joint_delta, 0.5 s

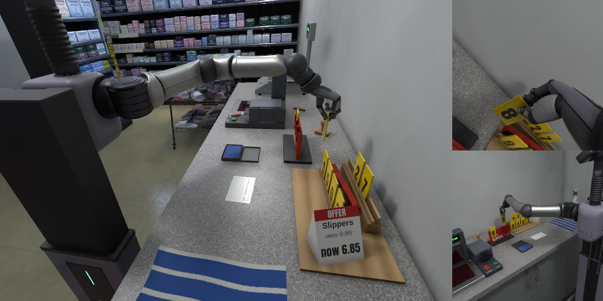R joints 95 27 -94 79 99 -51 -20, 261 -717 181, 0 -11 -99, -2 -99 11, 0, tips 13 34 103, 19 44 105, 5 44 105, -8 34 50. Torso joints 844. Base. Camera -490 -554 484, 84 21 -50, 20 -98 -6

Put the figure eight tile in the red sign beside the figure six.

R485335443543392445681501t505532481i497483491m498483489r500500498 B500500500
